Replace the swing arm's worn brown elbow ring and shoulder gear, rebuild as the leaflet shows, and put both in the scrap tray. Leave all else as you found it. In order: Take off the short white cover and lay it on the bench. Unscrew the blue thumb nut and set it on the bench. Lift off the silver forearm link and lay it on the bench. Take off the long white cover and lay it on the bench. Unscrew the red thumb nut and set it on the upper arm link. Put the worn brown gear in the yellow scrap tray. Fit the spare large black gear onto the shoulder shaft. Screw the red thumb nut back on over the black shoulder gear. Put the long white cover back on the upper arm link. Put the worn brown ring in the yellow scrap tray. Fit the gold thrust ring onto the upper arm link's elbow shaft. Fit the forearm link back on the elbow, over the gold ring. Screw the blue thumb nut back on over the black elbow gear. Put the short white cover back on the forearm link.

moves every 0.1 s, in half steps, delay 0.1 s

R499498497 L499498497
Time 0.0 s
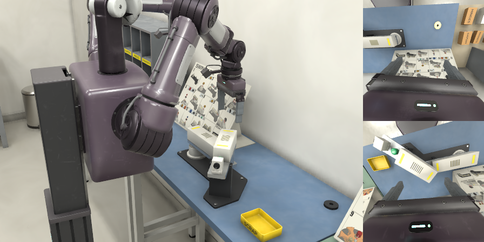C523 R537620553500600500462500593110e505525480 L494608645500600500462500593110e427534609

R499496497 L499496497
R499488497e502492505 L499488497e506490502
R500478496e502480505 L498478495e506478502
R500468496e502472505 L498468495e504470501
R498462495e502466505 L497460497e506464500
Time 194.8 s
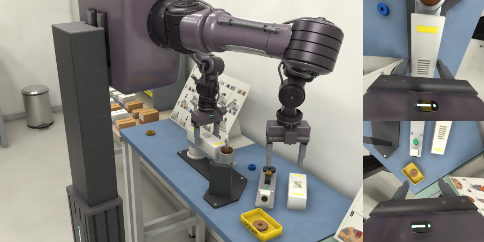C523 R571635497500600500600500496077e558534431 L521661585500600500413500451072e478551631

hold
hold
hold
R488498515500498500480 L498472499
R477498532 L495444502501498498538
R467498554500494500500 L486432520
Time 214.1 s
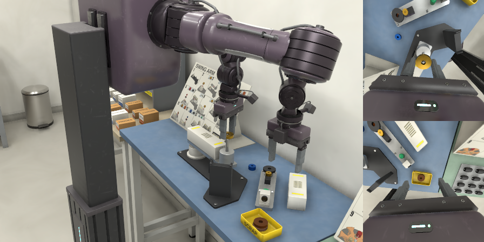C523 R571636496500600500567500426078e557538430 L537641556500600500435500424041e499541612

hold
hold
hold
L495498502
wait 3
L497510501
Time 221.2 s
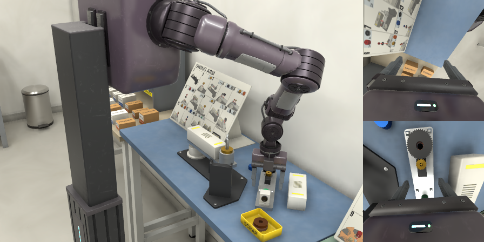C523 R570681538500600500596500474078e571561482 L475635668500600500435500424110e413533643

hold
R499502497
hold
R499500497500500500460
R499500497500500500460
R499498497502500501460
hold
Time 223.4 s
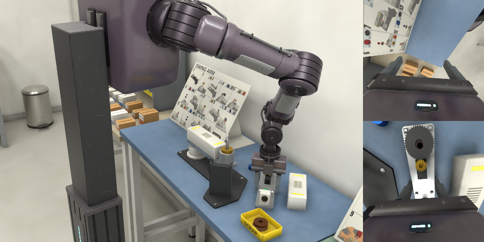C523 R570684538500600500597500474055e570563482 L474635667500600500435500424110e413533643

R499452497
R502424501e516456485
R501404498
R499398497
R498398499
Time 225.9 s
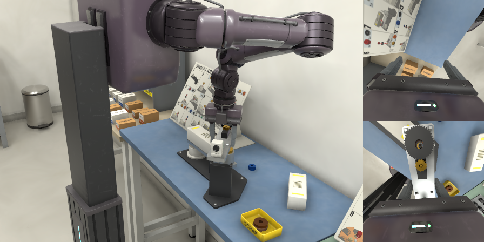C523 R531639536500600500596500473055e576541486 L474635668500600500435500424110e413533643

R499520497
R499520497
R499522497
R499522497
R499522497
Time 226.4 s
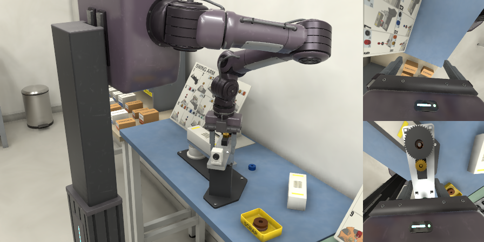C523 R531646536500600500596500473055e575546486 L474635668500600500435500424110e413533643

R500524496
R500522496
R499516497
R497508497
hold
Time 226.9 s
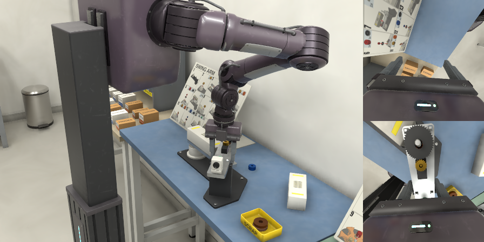C523 R531653536500600500596500473056e574549487 L474635667500600500435500424110e413533643

hold
R499504497500500500517
hold
hold
hold
R499502497
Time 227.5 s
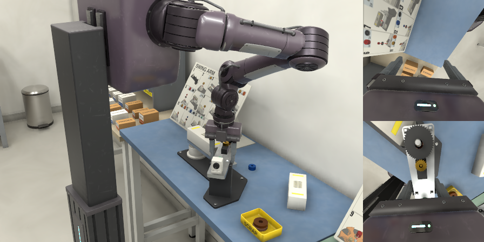C523 R531653536500600500596500473063e574549487 L474635667500600500435500424110e413533643

hold
hold
hold
R499474497
R501448498
R501430498e508458496
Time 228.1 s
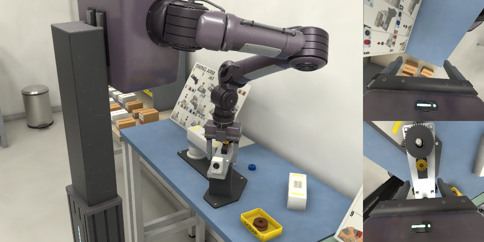C523 R531651536500600500596500473072e575548487 L474635667500600500435500424110e413533643

R501422498500498500473e508450496
R512428513500490500500
R526442529500480500500e501446513
R538464542500470500500e498448527
R545484551500466500500e497468526
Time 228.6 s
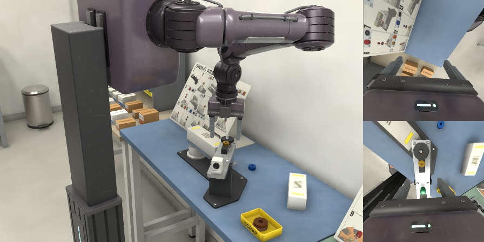C523 R535631541500600501599500484067e576532488 L474635667500600500435500424110e413533643

R546492553500464500500e497478526
R545492551500464500500
R545490551500464500500
R545492551500464500500
R545494551502464501500
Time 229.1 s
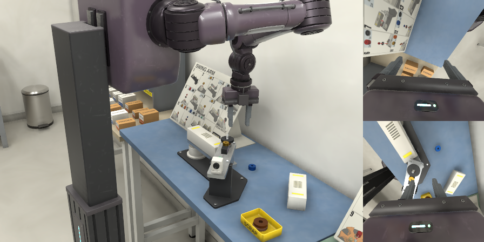C523 R548629556500600500598500519045e574528496 L474635668500600500435500424110e413533643

R545498551502464501500
R547512552501466498500
R545530551501466498500
R536558541500470500500
R526580529500478500500
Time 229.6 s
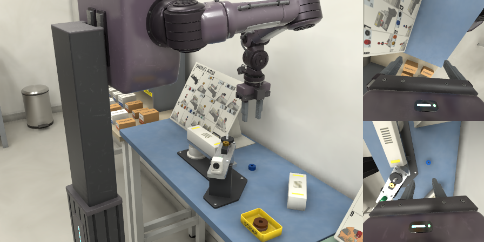C523 R560632570500600500588500548045e572528505 L474635668500600500435500424110e413533643

R513594511503488499500
R504600501503496499500
R500602496
R500598496
R499582497
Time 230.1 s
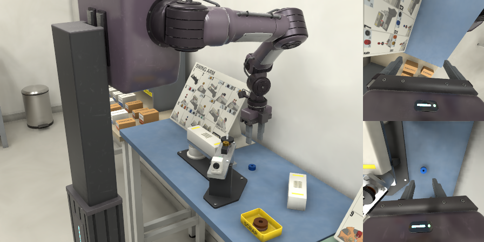C523 R564658575500600500582500557045e567543515 L474635667500600500435500424110e412533643

R497560497 L499498497
R499532497
R500512496
hold
hold
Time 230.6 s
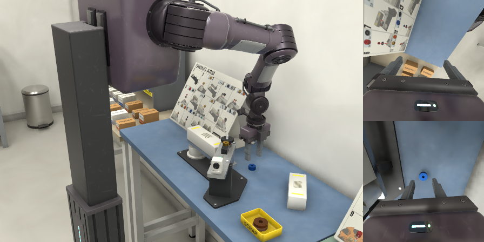C523 R564672575500600500582500557045e563553518 L474635668500600500435500424110e412533643

hold
R498514499
R496530500
R496538499
R499536497
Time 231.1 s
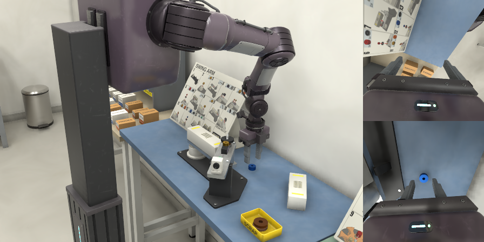C523 R563677575500600500582500557045e561557520 L474635668500600500435500424110e412533643

R497528497
R500518496
R499510497
hold
hold
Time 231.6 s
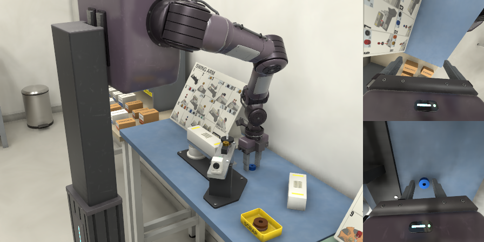C523 R563683575500600500582500557045e558561521 L474635667500600500435500424110e412533643

R501498496500500500460
R501498496500500500460
R499498497500500500460
R499498497500500500462
hold
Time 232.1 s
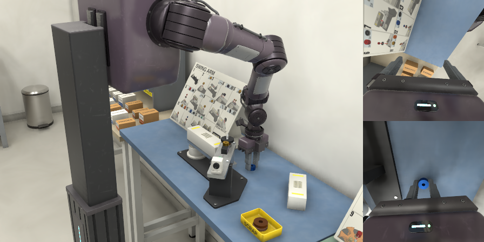C523 R563683575500600500582500557026e558561521 L474635667500600500435500424110e412533643

hold
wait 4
R500476496
R500450496
R499426497
R497412497
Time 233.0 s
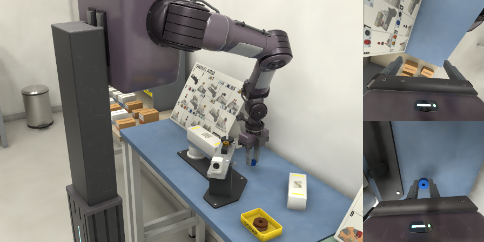C523 R563674575500600500582500557026e563554518 L474635668500600500435500424110e412533643

R500402496
R500400496
R500398496
R495400496500498500500
R485408488500488500500
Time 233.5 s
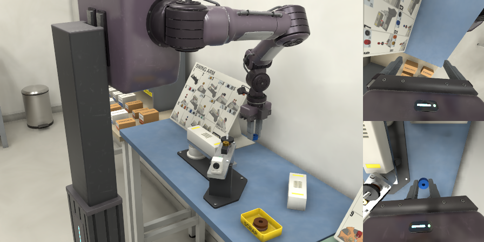C523 R563646575500600501582499558026e569536511 L474635667500600500435500424110e412533643

R475420480500476500500
R470442476499470502500
R467466473497466501500
R465482474498466499500
R465490474500466500500
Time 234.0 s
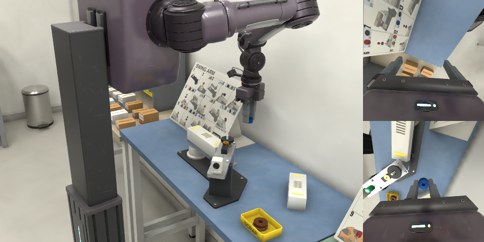C523 R554632569500600500562500578026e571526506 L474635667500600500435500424110e412533643

R467496475500466500500
R467500473500466500500
R465504472500464500500
R465506474499464502500
R465506474499466502500
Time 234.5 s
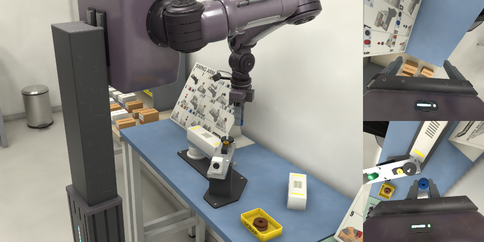C523 R545632562500600500532500595026e571524505 L474635667500600500435500424110e413533643

R465508474500466500500
R469506476500468500500
R472504477500472500500
R482504485502482501500
R489502490500490500500
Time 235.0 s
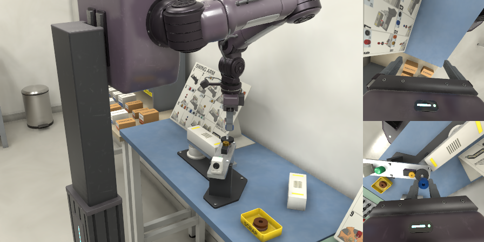C523 R537634557500600500506500600026e571523506 L474635668500600500435500424110e413533643

hold
R497500497500498500500
R499500497
hold
hold
R500508496
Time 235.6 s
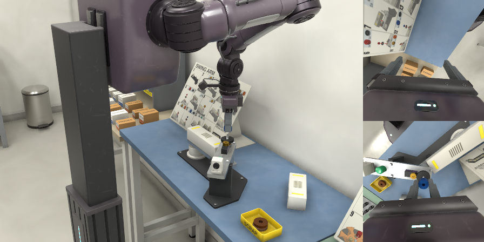C523 R537635557500600500503500600026e571523506 L474635668500600500435500424110e413533643

R501520496
R501522498
R499518497
R499516497
R499516497
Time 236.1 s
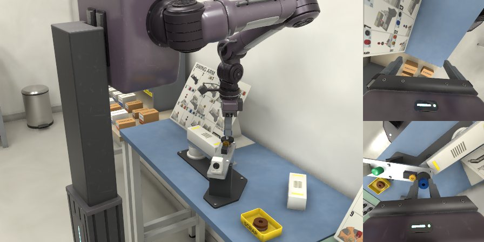C523 R537639557500600500503500600026e571527507 L474635668500600500435500424110e413533643

hold
hold
R501502498502546501500
R501502498502592501500
R501502496503606499500
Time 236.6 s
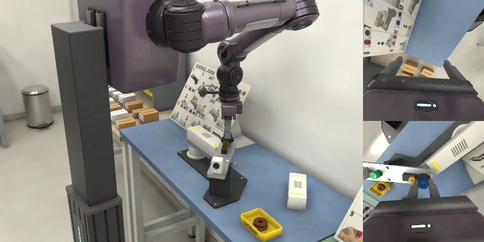C523 R537641557500600500517500598026e571529507 L474635667500600500435500424110e413533643

R501502496501606498500
R500502496500608500500
R500502496500608500500e503522491
R500502496500606500500
R500502496500606500500
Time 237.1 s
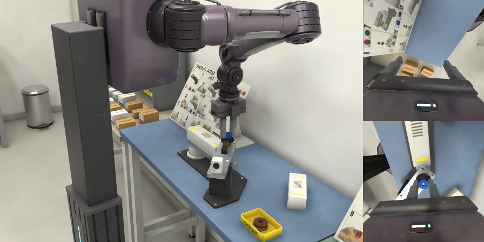C523 R537641557500600500596500528026e573538502 L474635667500600500435500424110e413533643

R500502496500608500500
R500502496502608501500
R498502495502608501500
R498502495500606500500e499518497
R497502497499606502500e497502508
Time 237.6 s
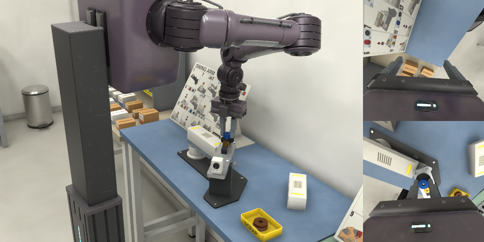C523 R537641557500600501580500440026e573544499 L474635667500600500435500424110e413533643

R497502497500608500500
R497502497500608500500e499502504
R497502497502608501500e499498504
R499500497502606501500e500500500
R499502497502606501500e499500502
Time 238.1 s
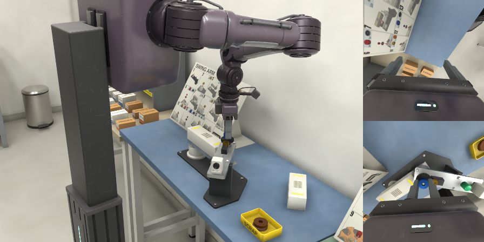C523 R537641557501600500480500402025e573544499 L474635667500600500435500424110e413533643

R499500497502608501500
R499500497502608501500e501500498
R499500497502606501500e498496506
R499500497502604501500e497506501
R499500497502606501500e499498502
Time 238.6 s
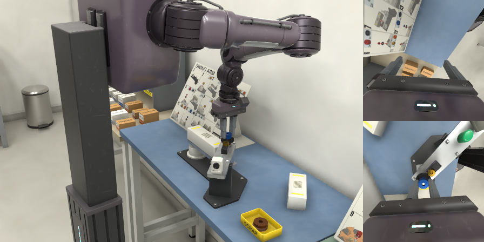C523 R537641557500600500410500457025e573544499 L474635667500600500435500424110e412533643

R499500497500606500500
R499500497500606500500
R499500497502598501513e498518493
R499500497500560500500
R499500497500520500500
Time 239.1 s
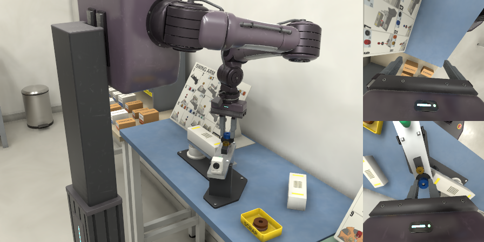C523 R537641557500600500418500557025e573547498 L474635667500600500435500424110e412533643

hold
hold
hold
hold
hold
R499500497500458500500
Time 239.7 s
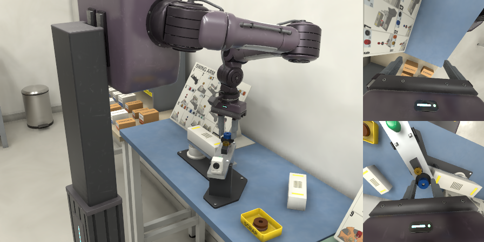C523 R537641557500600500420500560038e573547498 L474635668500600500435500424110e412533643

R499500497500414500500
R501498498500400500500
R500498496500398500500e500476513
R500498496502398501500
R499498497502398501500e500472511
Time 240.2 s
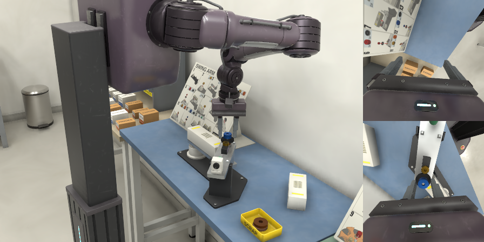C523 R537641557500600500402500482038e573542500 L474635668500600500435500424110e413533643

R501498498501398498500
R501498498501400498500
R500500496500400500500
R500500496500398500500e494470517
R499498497500398500500
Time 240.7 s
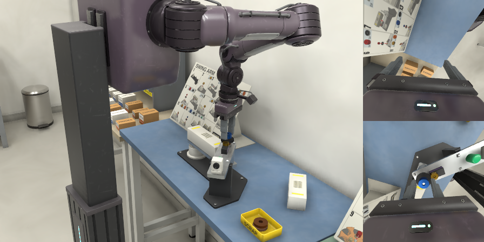C523 R537641557500600500451500413038e573537502 L474635668500600500435500424110e413533643

R499498497500400500500
R499498497500400500500
R499498497500398500500e490472520
R499498497500398500500
R500498496500400500500
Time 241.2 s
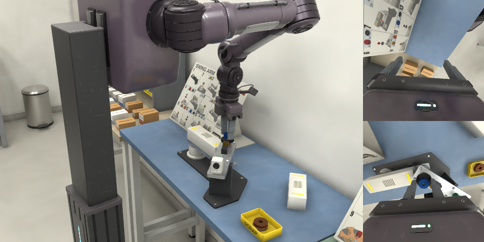C523 R537641557500600500546500411038e571529507 L474635667500600500435500424110e412533643

R501498496502400501500e495492507
R500500496502398501500e499498502
R499500497500398500500e503504499
R499498497500398500500
R499498497500400500500e499502502
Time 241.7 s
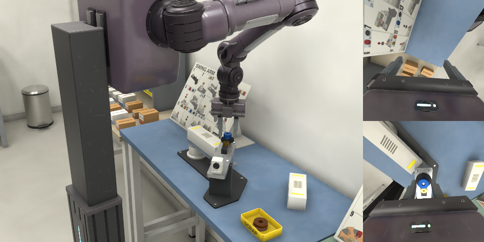C523 R537641557500600500600500498038e570525509 L474635667500600500435500424110e413533643

R499498497500400500500e499502502
R499500497500398500500e499506502
R501498498500398500500
R500498496500400500500e499502502
R499498497502398501500
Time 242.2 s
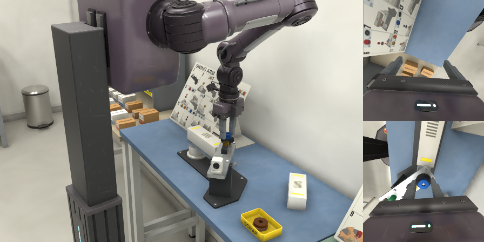C523 R537641557500600500565500576038e570525509 L474635667500600500435500424110e412533643

R500500496500398500500
R499498497500406500500
R499498497500442500500
hold
hold
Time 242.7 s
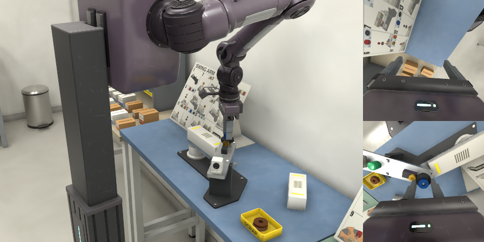C523 R537641557500600500486500599038e568521511 L474635668500600500435500424110e412533643

R501500496500500500462
hold
hold
hold
hold
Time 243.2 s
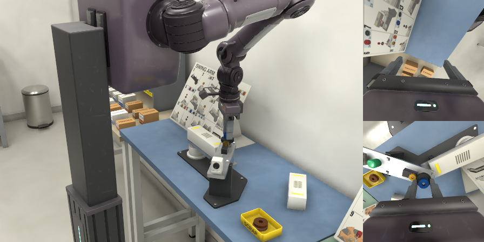C523 R537641557500600500486500599025e568521511 L474635667500600500435500424110e412533643

hold
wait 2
R499498497502544501500
R499498497502588501500
R499498497502600501500
R499498497502600501500
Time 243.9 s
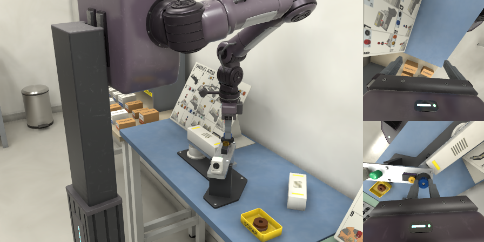C523 R537641557500600500519500598025e570524509 L474635668500600500435500424110e412533643

R498498499500602500500
R498498499500602500500
R498498499503602499500e505524487
R499498497503602499500
R499498497500600500500
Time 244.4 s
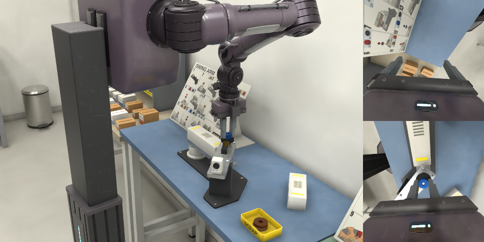C523 R537641557500600500592500539025e572532505 L474635667500600500435500424110e412533643

R501498498500600500500
R501498498501602498500
R499498497501602498500e500524494
R499498497500602500500
R499498497500602500500
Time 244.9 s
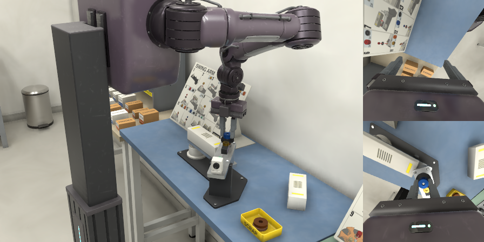C523 R537641557500600500584500445025e573540501 L474635667500600500435500424110e412533643

R499498497501602498500e500520494
R499498497500600500500
R499498497500600500500e501504498
R499498497500602500500e498498506
R499498497500602500500
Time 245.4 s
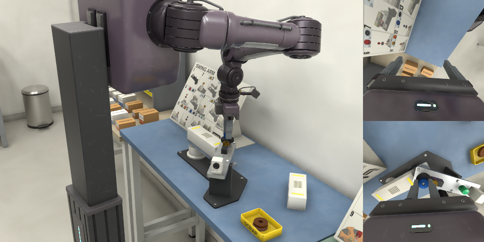C523 R537641557500600500501500400025e573544499 L474635667500600500435500424110e412533643

R499498497500602500500e499500504
R499498497500602500500e500494506
R499498497500602500500e500494504
R500498496500602500500e499498504
R500498496500600500500
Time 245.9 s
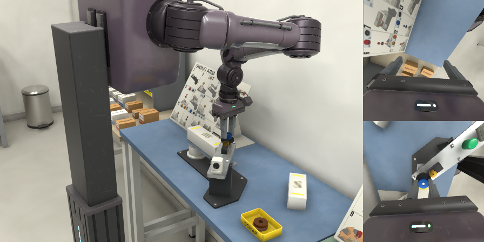C523 R537641557500600500417500444025e573544499 L474635667500600500435500424110e412533643

R500498496500600500500e499500504
R500498496500602500500e500492506
R499498497500602500500
R499498497500594500513
R499498497502558501500
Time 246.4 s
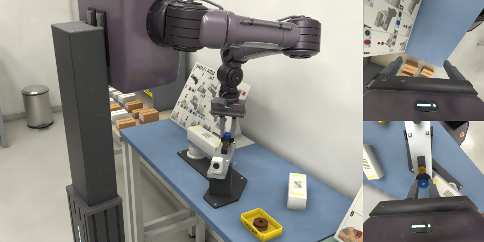C523 R537641557500600500407500538025e573546498 L474635668500600500435500424110e413533643

R499498497500520500500
hold
hold
R500500496
hold
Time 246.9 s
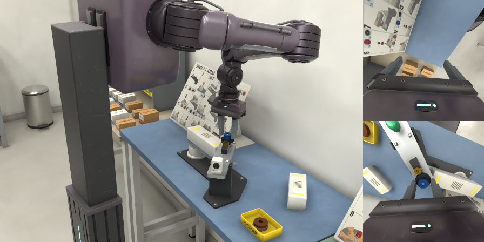C523 R537641557500600500420500560038e573548498 L474635668500600500435500424110e413533643

hold
hold
R499498497500456500500e502486507
R499498497500412500500
R499498497500400500500
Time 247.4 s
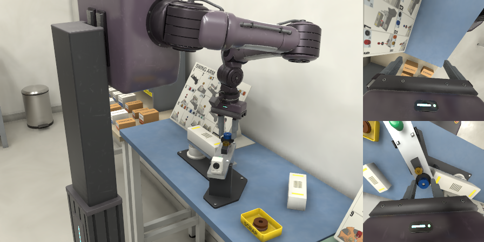C523 R537641557500600500413500549038e573546498 L474635667500600500435500424110e413533643

R499500497500400500500e499476515
R501500496500398500500
R501498498502398501500
R499498497502398501500e497474514
R499498497500400500500
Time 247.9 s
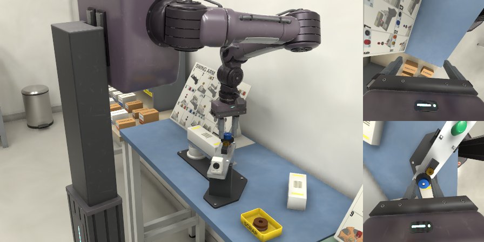C523 R537641557500600500416500446038e573538501 L474635667500600500435500424110e413532643

R500498496500400500500
R500500496500398500500e496474516
R499498497501398498500
R499498497501398498500
R499498497500400500500e494472515
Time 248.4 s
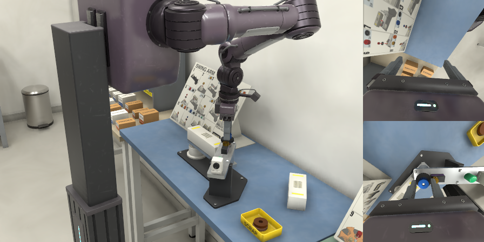C523 R537641557500600500489500401038e572533505 L474635668500600500435500424110e413533643

R500500496500400500500
R501500498500398500500
R499500497500398500500
R501496498500400500500e496490505
R500498496500400500500e501506496
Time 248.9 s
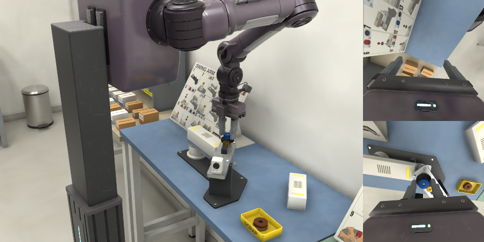C523 R537641557500600500576500435038e570525509 L474635667500600500435500424110e413532643

R500498496500398500500
R499498497500398500500e499504502
R499500497500400500500
R500500496500400500500e500506500
R499498497500398500500
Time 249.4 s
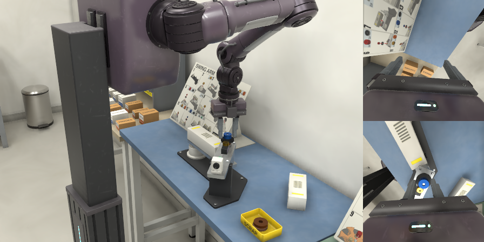C523 R537641557500600500596500527038e570525509 L474635667500600500435500424110e412533643

R499500497500398500500e503504497
R499498497500398500500
R500500496500398500500e499504502
R501498498500398500500
R501500498500406500500
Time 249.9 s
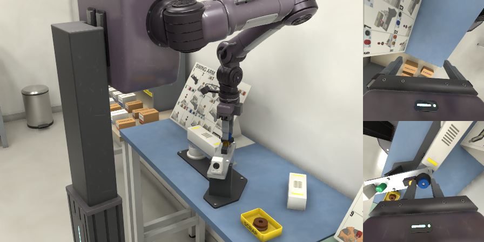C523 R537641557500600500530500595038e570525509 L474635667500600500435500424110e413533643

R499498497500444500500
R499498497500482500500
hold
R500500496500500500462
hold
hold
